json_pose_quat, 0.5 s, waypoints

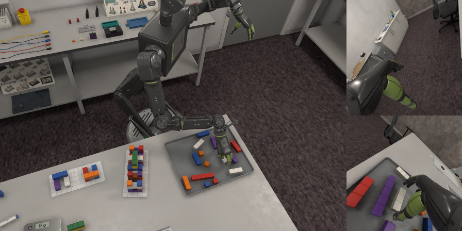R 542 -284 44, 0 0 -100, 75 -66 0, 87, tips 15 -4 124, 24 98 125, 6 98 125, -10 40 66, -22 39 59. L 369 345 366, 0 0 -100, -100 0 0, 96, tips 15 12 123, 21 -106 124, 4 -106 125, -13 -107 122, -28 -104 102. Base. Camera 542 -1142 1469, -21 55 -81, 90 42 6
{"right": {"position": [0.542, -0.284, 0.044], "rotation": [0.001, 0.912, 0.409, 0.001], "gripper": 0.087, "thumb": [0.015, -0.004, 0.124], "index": [0.024, 0.098, 0.125], "middle": [0.006, 0.098, 0.125], "ring": [-0.010, 0.040, 0.066], "little": [-0.022, 0.039, 0.059]}, "left": {"position": [0.369, 0.345, 0.366], "rotation": [0.001, 0.707, -0.707, 0.000], "gripper": 0.096, "thumb": [0.015, 0.012, 0.123], "index": [0.021, -0.106, 0.124], "middle": [0.004, -0.106, 0.125], "ring": [-0.013, -0.107, 0.122], "little": [-0.028, -0.104, 0.102]}, "base": [0.000, 0.000, 0.000]}

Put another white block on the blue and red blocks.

{"right": {"position": [0.542, -0.283, 0.022], "rotation": [0.001, 0.912, 0.410, 0.002], "index": [0.024, 0.098, 0.126], "ring": [-0.010, 0.041, 0.065]}, "left": {"position": [0.368, 0.345, 0.366]}}
